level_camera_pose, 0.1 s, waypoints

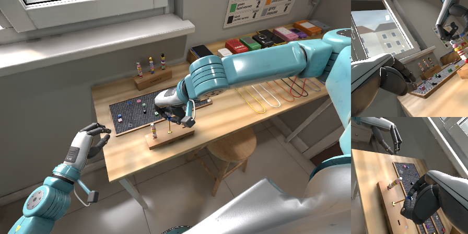R -17 426 309, 6 100 -1, -84 6 54, 3, tips 18 33 106, 18 59 108, 6 43 65. L -223 468 280, 32 59 74, 0 79 -62, 2, tips 15 -38 124, 21 -55 125, 4 -56 125. Base. Camera 523, 0 80 60, 100 0 0
R496607327506600499416506554003t500500500i500500500m500500500 L444617320532559574500579438002t500500500i500500500m500500500 B500500500

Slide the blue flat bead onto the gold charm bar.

R496607328509600499416508554001t500502499i500496498m500500501 B500501500
